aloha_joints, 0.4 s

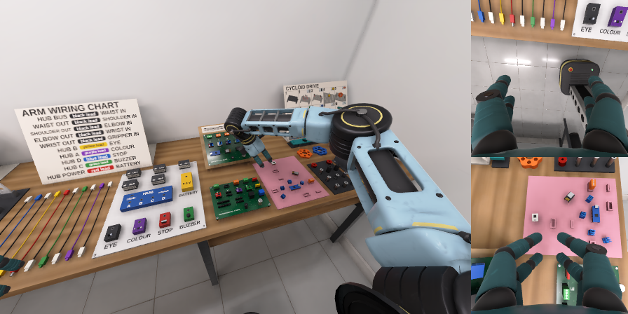R joints 106 33 -116 78 -96 98 42, 552 -311 886, -2 -53 -85, -100 3 0, 21, tips 19 -18 131, 19 19 131, -19 19 131, -19 -19 131. L joints 101 90 -74 125 -74 112 -52, 333 359 991, 0 0 -100, 0 -100 0, 112, tips 19 66 131, 19 -66 131, -19 -66 131, -19 66 131. Torso joints 591. Base. Camera 133 -29 1302, 72 -27 -63, -35 -94 0
[1.770, 1.575, -1.298, 2.187, -1.286, 1.950, -0.904, 1.00, 0.019, 0.066, 0.131, 0.019, -0.066, 0.131, -0.019, -0.066, 0.131, -0.019, 0.066, 0.131, 1.854, 0.577, -2.025, 1.359, -1.684, 1.717, 0.742, 0.19, 0.019, -0.018, 0.131, 0.019, 0.019, 0.131, -0.019, 0.019, 0.131, -0.019, -0.019, 0.131, 0.591, 0.000, 0.000, 0.000]

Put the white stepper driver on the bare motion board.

[1.770, 1.575, -1.298, 2.187, -1.286, 1.951, -0.905, 1.00, 0.019, 0.066, 0.131, 0.019, -0.066, 0.131, -0.019, -0.066, 0.131, -0.019, 0.066, 0.131, 1.795, 0.547, -2.153, 1.165, -1.878, 1.647, 0.581, 0.19, 0.019, -0.019, 0.131, 0.019, 0.019, 0.131, -0.019, 0.019, 0.131, -0.019, -0.019, 0.131, 0.591, 0.000, 0.000, 0.000]
